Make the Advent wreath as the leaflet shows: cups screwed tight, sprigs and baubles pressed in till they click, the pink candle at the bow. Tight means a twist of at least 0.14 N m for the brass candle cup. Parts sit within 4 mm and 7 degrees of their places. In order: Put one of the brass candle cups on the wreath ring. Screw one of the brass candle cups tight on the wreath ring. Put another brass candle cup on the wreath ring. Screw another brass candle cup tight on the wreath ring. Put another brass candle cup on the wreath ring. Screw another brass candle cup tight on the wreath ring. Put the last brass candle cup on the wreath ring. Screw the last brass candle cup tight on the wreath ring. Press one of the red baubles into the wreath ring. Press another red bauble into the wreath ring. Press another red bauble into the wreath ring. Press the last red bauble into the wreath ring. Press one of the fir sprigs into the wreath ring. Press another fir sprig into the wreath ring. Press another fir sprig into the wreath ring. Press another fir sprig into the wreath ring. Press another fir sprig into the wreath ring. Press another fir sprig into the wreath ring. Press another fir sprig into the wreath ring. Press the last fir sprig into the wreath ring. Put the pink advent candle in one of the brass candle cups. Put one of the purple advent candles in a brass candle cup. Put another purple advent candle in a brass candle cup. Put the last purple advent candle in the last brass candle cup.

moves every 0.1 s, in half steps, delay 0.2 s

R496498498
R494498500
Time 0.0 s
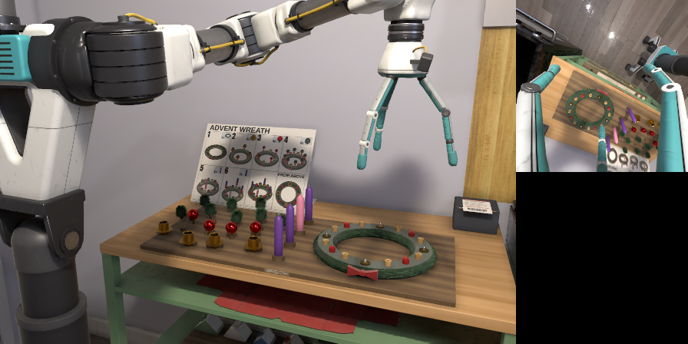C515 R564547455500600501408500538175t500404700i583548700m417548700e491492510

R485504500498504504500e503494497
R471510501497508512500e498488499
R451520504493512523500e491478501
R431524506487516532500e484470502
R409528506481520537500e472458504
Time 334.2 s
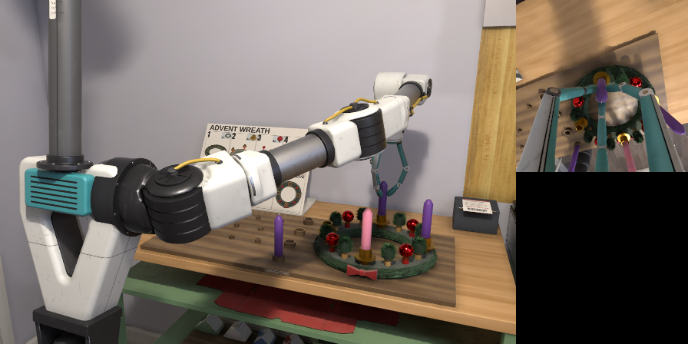C515 R587595554500600500530500405016t500484698i513507699m488507699e548538474

hold
hold
hold
hold
Rt500510497i485491494m514492494
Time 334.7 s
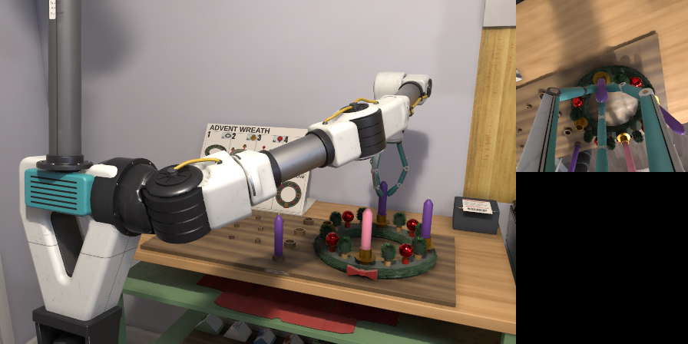C515 R587595554500600499530500405016t500484698i513507699m488507699e548538474

Rt500503499i495497498m505497498
R494496498t500499500i501500500m499500500
R494492498t500499500i501501500m499501500
R497474497t500499500i501501500m499501500
R497450497t500498500i502501500m498501500
R491414496500502500500t500494500i505503500m494503500
R480392492i506503500m493504500
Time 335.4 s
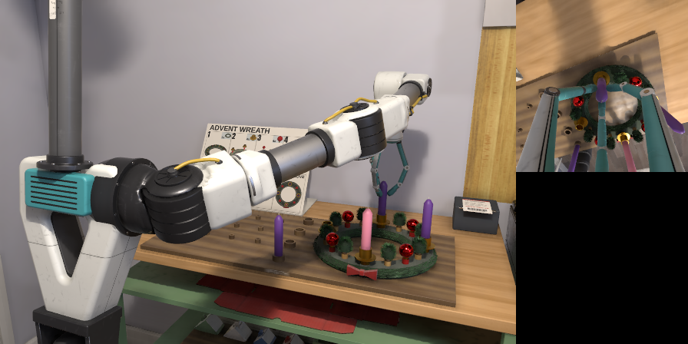C515 R587594553500600499530499405021t500482699i515508699m486508699e548537474

R454400475i504503500
R427428457t500499501
R404460439500502500500t500499501
R386482434500502500500i501500501m499501501
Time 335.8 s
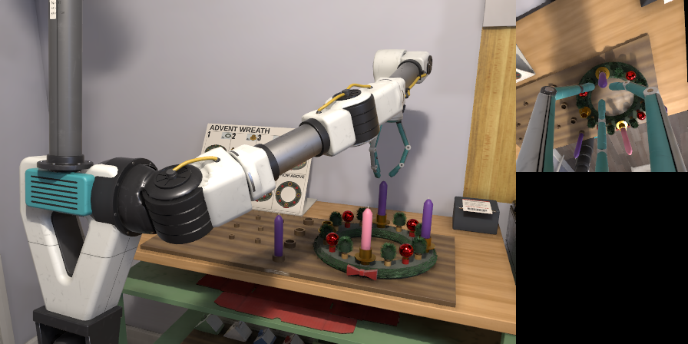C515 R584579553500600500529500404034t500476699i521511699m479512699e545530475

R375498430
R368510427499502502500
R362518425e529518428
R360524424499504502500e524516436
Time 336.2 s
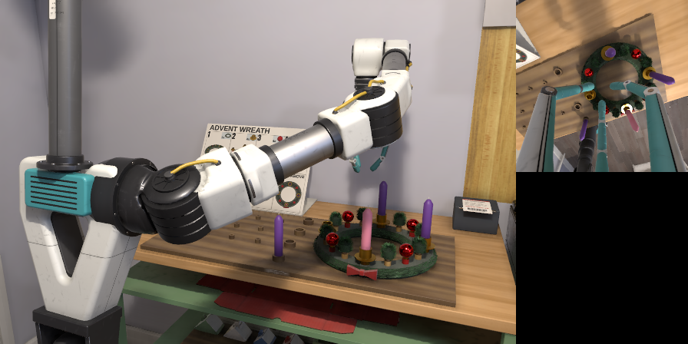C515 R567574543501600500528500404037t500475700i522512700m478513700e552529458

R360528424e517516447
R364530425e515518457
R368534427497502503500e512518466
R370534428498502504500e509514473
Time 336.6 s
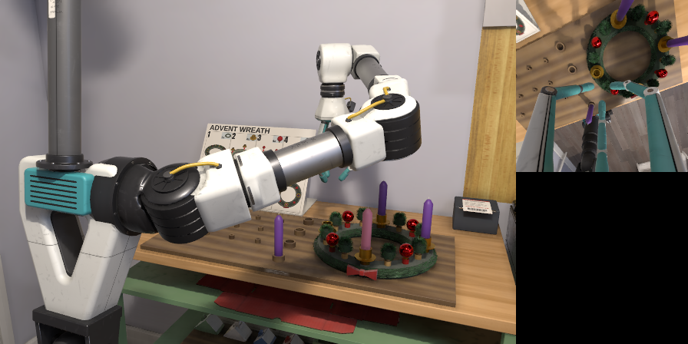C515 R544578530502600501527500404037t500475700i522512700m478513700e556531446

R377540431498504504500e508514480
R394544442
R422546458
R456550476
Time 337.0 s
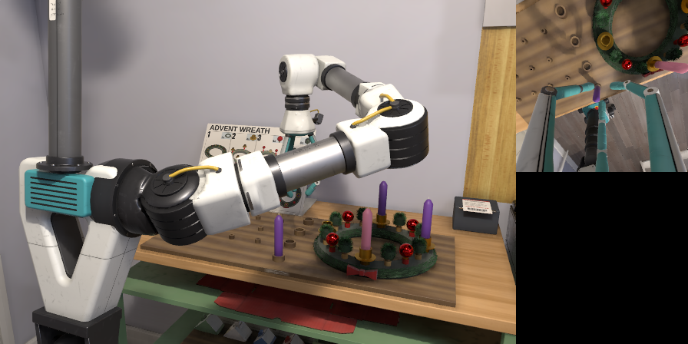C515 R522584518501600500525500403037t500475700i522512700m478513700e558533441

R482540491
R494524498
hold
hold
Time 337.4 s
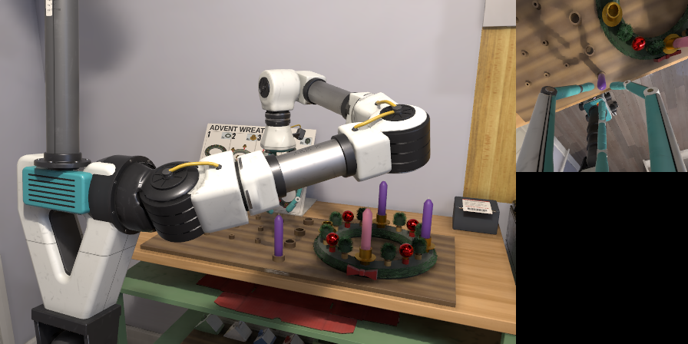C515 R512592513500600500525500403037t500475700i522512700m478513700e559535441

hold
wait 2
R499498497
R501498498
hold
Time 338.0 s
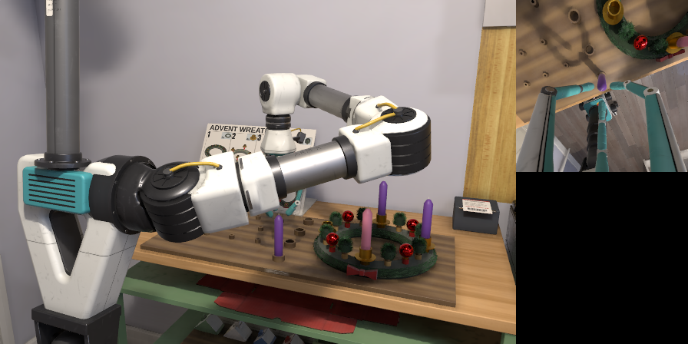C515 R512594513500600500525500403037t500475700i522512700m478513700e559536441

R498498499
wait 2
R497528503
R498556506
R498568506
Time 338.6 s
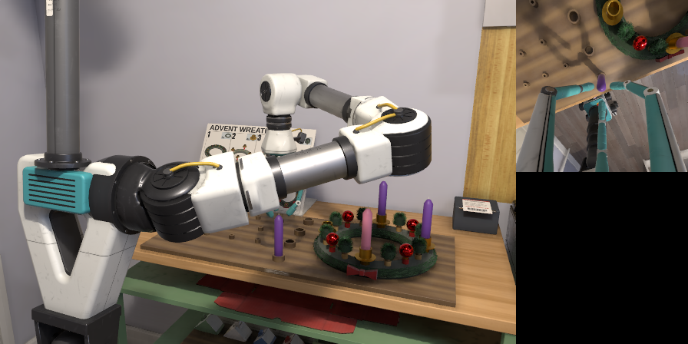C515 R512594513500600500525500403037t500475700i522512700m478513700e559536440

R498554504
R496530500
R496512498
hold
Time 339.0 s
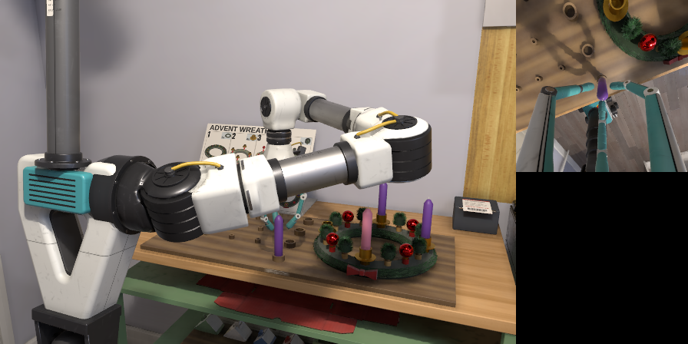C515 R512604514500600499525499403037t500475700i522512700m478513700e560540441

hold
hold
Rt500506500i494497500m506497500
Rt500510500m510494500
Rt500505500i494497500m505497500
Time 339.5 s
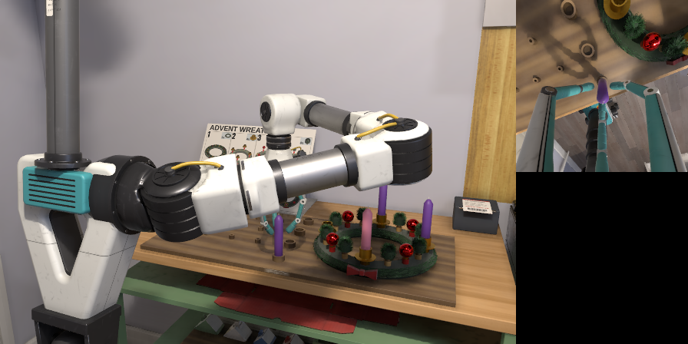C515 R512605514500600500525500403037t500476700i521512700m478513700e560541441

Ri498499500
Rt500505498i492495497m507496497
Rt500503500i497499500m503498500
Rt500504499i494497498m506496498
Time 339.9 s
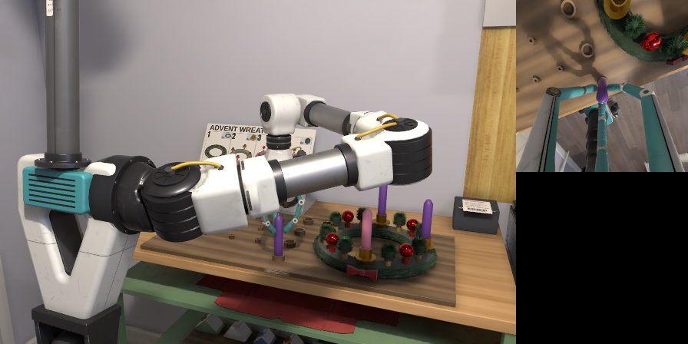C515 R512605514500600500525500403022t500483700i515509700m485509700e560541441

Rt500510497i486492495m514492495
Rt500515494i479488491m521488491
Ri480489492m520489492
hold
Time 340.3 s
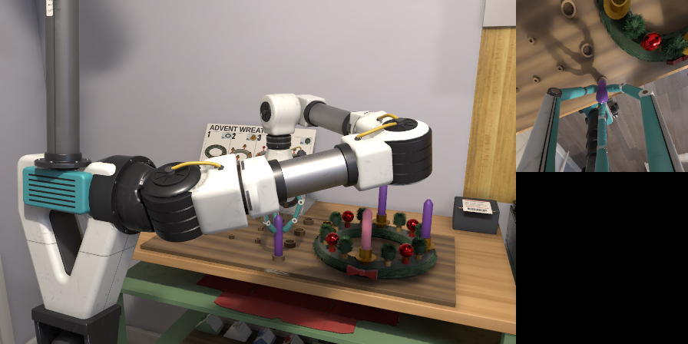C515 R512605514500600500525500403017t500485699i513507699m487507699e560541441

Ri480488491m520488491
hold
hold
R498472499
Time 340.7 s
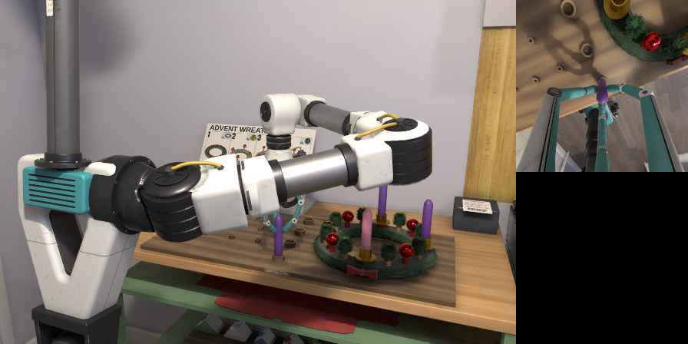C515 R512605514500600500525500403016t500486698i513507699m487507699e560541441

R499444502
R514412512e493472501
R533400526500502500500e491466505
R565408548e491470511
